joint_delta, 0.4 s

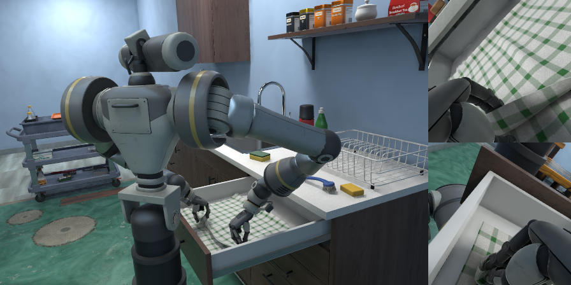R joints 58 55 -110 105 101 -51 -86, 259 -191 803, -14 -10 -98, -57 82 0, 0, tips 12 30 105, 20 39 104, 5 38 105, -8 36 47, -18 35 43. L joints 56 33 -109 104 7 -49 72, 407 26 791, 3 5 -100, -80 60 1, 22, tips 13 -22 104, 20 -57 106, 5 -57 105, -8 -34 55, -18 -33 50. Torso joints 323. Camera -672 -493 1425, 90 37 -25, 36 -93 -6

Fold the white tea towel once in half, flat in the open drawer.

R500500500500500500499500t503528488i495489495m498489493r500500500l500500500 L513514501488518528485501t500500500i500500500m500500500r500500501l500500501
